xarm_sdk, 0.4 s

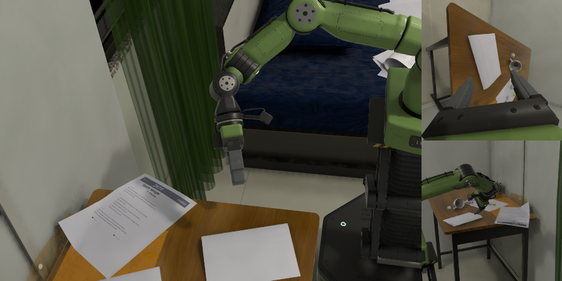R 328 -433 877, 73 25 -64, 60 21 77, 80. Camera 1195 -177 1832, -70 -25 -67, -24 97 -11
arm.set_servo_cartesian([328.4, -432.9, 877.2, 129.7, 0.0, 109.3])
arm.set_gripper_position(726)

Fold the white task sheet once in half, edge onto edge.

finish()
